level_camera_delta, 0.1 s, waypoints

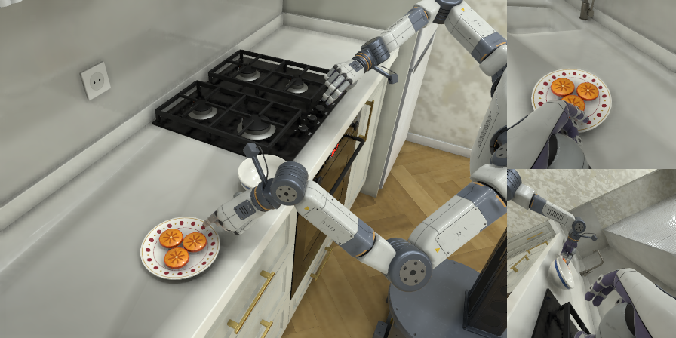R 219 624 1062, -66 72 -23, -32 -55 -77, 43, tips 15 18 124, 24 76 125, 7 76 125, -10 40 66, -22 39 59. L -82 711 691, -32 70 64, 76 -21 61, 69, tips 15 12 123, 13 -101 125, 6 -43 74, -10 -40 66, -22 -39 60. Base. Camera 758, -1 64 77, 100 1 0

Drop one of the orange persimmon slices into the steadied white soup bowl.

R451503462500500500499t500500500i500501501m500499500r500500500l500500500 L491490487495473500501t500500500i502495499m500500499r500501499l500500499 B500500500
